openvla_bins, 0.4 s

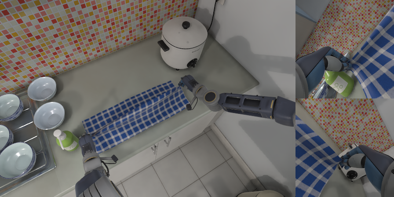R 170 -71 940, -24 5 97, -43 -90 -6, 0, tips 11 41 104, 19 43 106, 3 42 106, -10 39 103. L -264 174 840, -27 -10 96, 37 91 20, 0, tips 13 -34 105, 18 -43 106, 4 -41 105, -11 -39 103. Camera 1759, 0 -48 -88

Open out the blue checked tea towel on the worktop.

108 117 183 133 125 129 0 128 128 128 128 128 128 128 128 128 128 128 128 114 121 165 136 124 130 0 128 128 128 128 128 128 128 128 128 128 128 128
